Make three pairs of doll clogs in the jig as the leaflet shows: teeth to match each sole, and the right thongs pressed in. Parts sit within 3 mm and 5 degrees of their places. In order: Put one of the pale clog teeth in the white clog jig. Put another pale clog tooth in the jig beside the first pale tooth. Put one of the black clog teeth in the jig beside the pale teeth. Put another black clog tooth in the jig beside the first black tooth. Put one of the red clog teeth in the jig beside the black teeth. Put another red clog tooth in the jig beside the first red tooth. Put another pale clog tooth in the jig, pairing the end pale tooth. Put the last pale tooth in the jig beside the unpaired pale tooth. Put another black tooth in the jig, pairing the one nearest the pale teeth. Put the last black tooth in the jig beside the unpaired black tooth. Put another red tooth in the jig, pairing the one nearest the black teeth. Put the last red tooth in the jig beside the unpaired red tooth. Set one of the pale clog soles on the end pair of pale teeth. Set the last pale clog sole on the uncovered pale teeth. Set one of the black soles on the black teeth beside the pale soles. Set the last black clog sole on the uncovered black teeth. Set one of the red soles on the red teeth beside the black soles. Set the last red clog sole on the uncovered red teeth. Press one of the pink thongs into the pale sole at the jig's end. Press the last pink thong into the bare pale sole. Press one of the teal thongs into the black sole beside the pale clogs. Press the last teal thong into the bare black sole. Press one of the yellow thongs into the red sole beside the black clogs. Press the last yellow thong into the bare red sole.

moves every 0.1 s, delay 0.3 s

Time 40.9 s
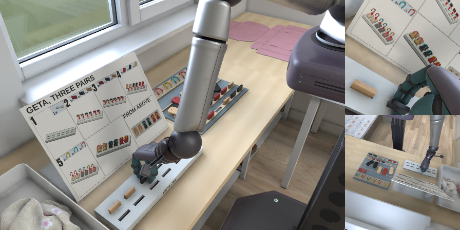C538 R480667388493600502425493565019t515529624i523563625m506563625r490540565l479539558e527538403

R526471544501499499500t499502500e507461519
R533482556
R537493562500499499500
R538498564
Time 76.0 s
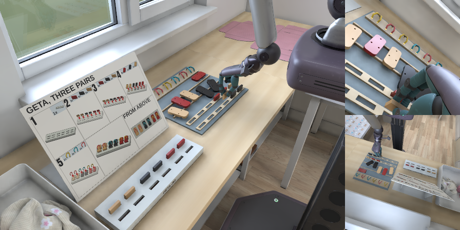C538 R552659486493600503421492561003t515537624i524555626m506555626r490542557l478542551e557528493

R460500436501500503500e464514464
R460499436
R461500436500500503500
R461499436500500503500
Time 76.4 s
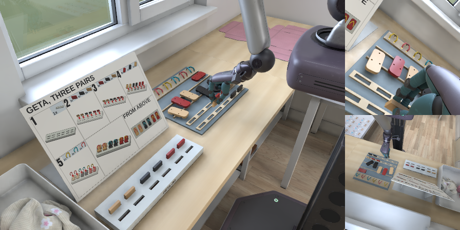C538 R539656467490599503421490561003t515537624i524555626m506555626r490542556l478542551e546529482

R462499436
R462499436500500503500
R461498436e481511458
R461499437500499503500
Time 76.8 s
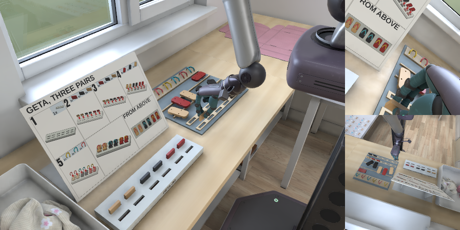C538 R526656446487599504422487561003t515537624i524555626m506555626r490543556l478542551e535533469

R462499438500499503500
R462499438500500503500
R462499437500500503500
R461499437500500503500e490515458
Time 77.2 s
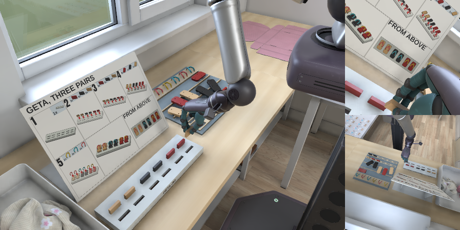C538 R512656425484599504422485561003t515537624i524555626m506555626r490543556l478542551e528537455

R461499437e492515458
R461499438500500503500e494518459
R462499438500500503500
R462499438500500503500
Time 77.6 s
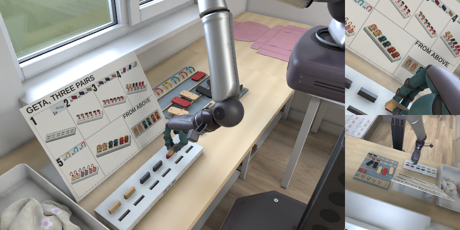C538 R499656405481598505422482560003t515537624i524555626m506555626r490543556l478542551e524540440

R462498438500500503500
R462499440500500503500
R463501443500500503500
R468504452499500503500
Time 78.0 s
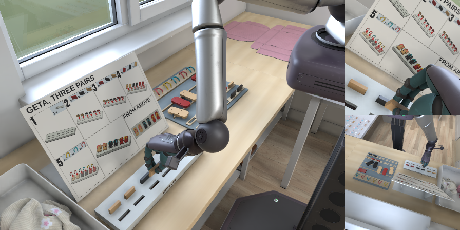C538 R486656384479598505423480560003t515537624i524555626m506555626r490543556l478542551e522546426

R476509463499499503500
R485515476500499503500
R493520487500499503500
R497518493
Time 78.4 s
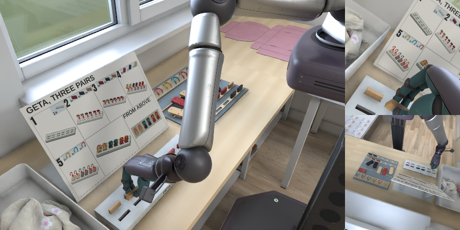C538 R472657363476597505424478561003t515537624i524555626m506555626r490543556l478542551e524555408

hold
hold
R501500501
hold
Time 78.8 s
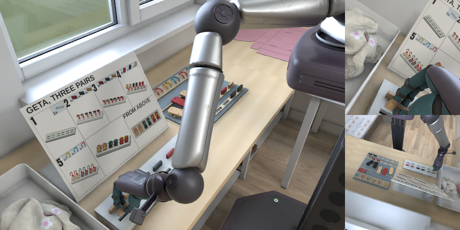C538 R469663358474596505424476560003t515537624i524555626m506555626r490543556l478542551e526561403

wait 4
R502498501
hold
hold
Rt502512496i498492497m500495498r500501500
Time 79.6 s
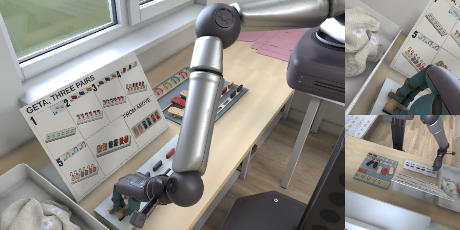C538 R469664358473596505424476560003t515537624i524555626m506555626r490543556l478542551e526561404

R501499500500501500500
hold
R502501500
R502503500499499501500
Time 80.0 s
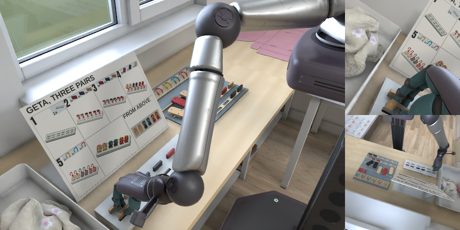C538 R469663359473596505424476560003t515537624i524555626m507555626r490543556l478542551e526561404

R502504500
R501504500
R502503500
R504502500
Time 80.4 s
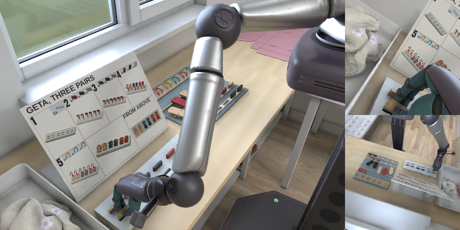C538 R469664358473596505424476560003t515537624i523555626m507555626r490543556l478542551e526562403

R506501500
R506500500
R505500501499500499500
R503500502498500496500
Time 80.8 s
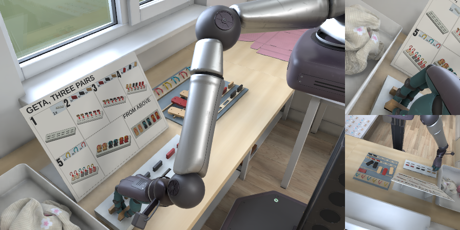C538 R470665358472596504424476560003t515537624i523555626m507555626r490543556l478542551e526562403

R501501503497500493500
R498501502497499491500
R497502501498499489500
R496503500500500488500
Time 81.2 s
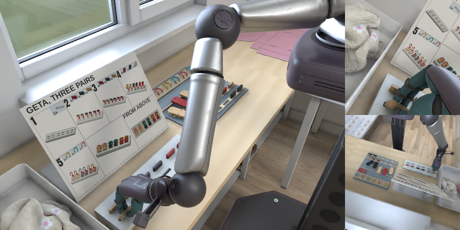C538 R471666359475597503423479560003t515537624i523555626m507555626r490543556l478542551e526562405

R496503499501500489500
R497503498502500491500
R498502498502500494500
hold
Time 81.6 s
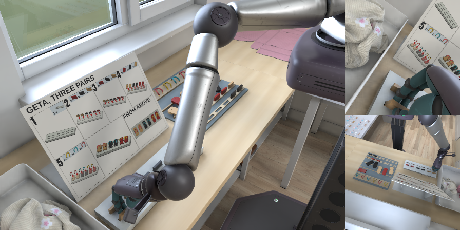C538 R469667359488599502421489560003t515537624i523555626m507555626r490543556l478542551e525562407

hold
R501499500
hold
hold
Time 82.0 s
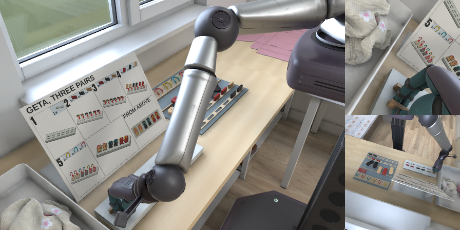C538 R469667358493600504421492560003t515537624i523555626m507555626r490543556l478542551e526564406

Rt501506499i499496499m500497499
Rt500501500i500499500m500499500
R501498499t500498500i500502500m500502500
R501497500t500496500i500504500m500504500
R502487501t500494499i500509499m500509499r500499502l500499501
R504476505t500499500i500503500m500503500r500500503l500500502
R512467518500500500500t500497500i500506500m500505500r500498505l501498505e492473525
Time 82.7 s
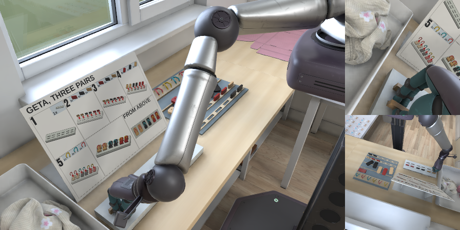C538 R469667358493600503420492560008t515534625i523557626m507557626r490543556l478542551e526564406

R521467533i500502500r500499503l501497504
R529476548500500499500r500497504l501498505
R534486556r500498504l500500503
R536495561l500500503
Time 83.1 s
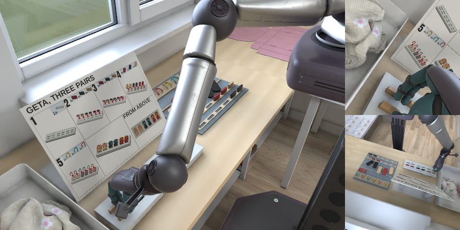C538 R472659362493600503420492560018t515531625i523563626m507563626r490541561l478540555e524556412

R538498562
R538498563r500500502e503482548
R538499563r500501501
R538500563r500501501
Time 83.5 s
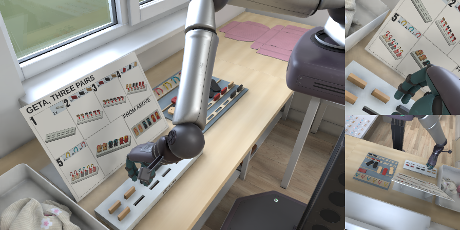C538 R482656381493600503420493560019t515530625i523564626m507564626r490539564l478539559e523546428

R538501563
R538500562e512485543
R537499562e515487546
R537499562500500499500
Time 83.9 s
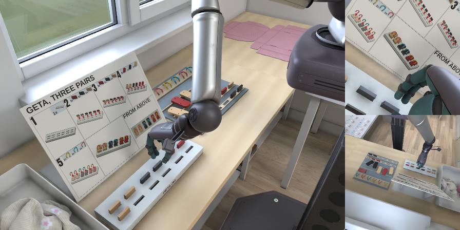C538 R493656399494600503420493560019t515530625i523564626m507564626r490540566l478539559e524542440

R537500562
R538500561
R538500561
R538500561e525489542
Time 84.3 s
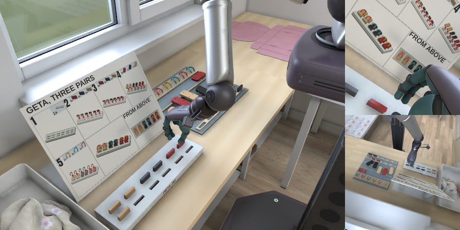C538 R504656420494600503420493560019t515530625i523564626m507564626r490540566l478539559e528537455

R538500562e529490544
R538500562e532490544
R538499562e535489542
R537499562e538488540
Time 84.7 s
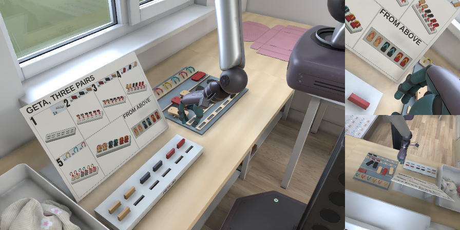C538 R518656442494600503420493560019t515530625i523564626m507564626r490540566l478539559e538532472

R538499561500501499500e541487538
R537500561e543486536
R538499560e546486534
R538499561
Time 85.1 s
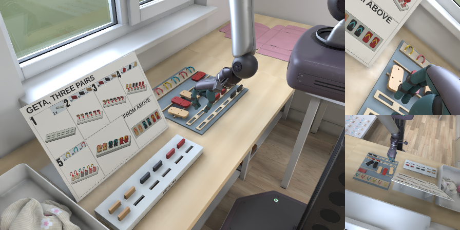C538 R528656460494600503420494560019t515530625i523564626m507564626r490540566l478539559e546529483

R537499562
R537500562
R537500562
R538500562
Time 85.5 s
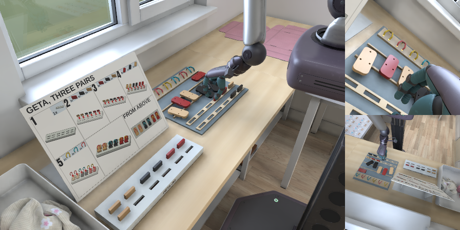C538 R541656483495600503421494561019t515530625i523564626m507564626r490540566l478539559e565524497

R539500561
R538500559
R535502555
R528508545500500499500e539505511
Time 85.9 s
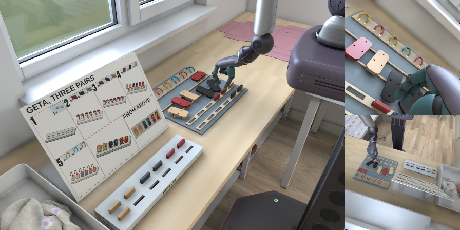C538 R552656501495600503421494561019t515530625i523564626m507564626r490540566l478539559e577521502

R521515533e527514511
R512521519
R506523510
R502517503
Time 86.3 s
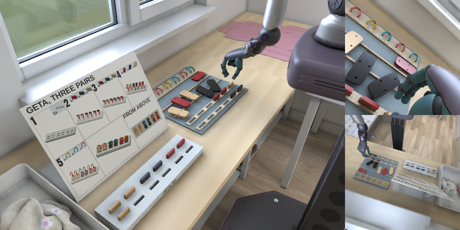C538 R563658519496600503421495561019t515530625i523564626m507564626r490540566l478539559e595521507

hold
R501502499
hold
hold
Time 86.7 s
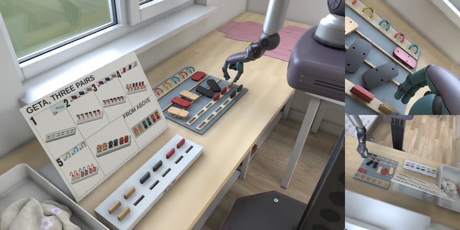C538 R565665522496600503421495561019t515530625i523564626m507564626r490540566l478539559e596527510

hold
hold
R500500498
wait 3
R500505499
R500511499
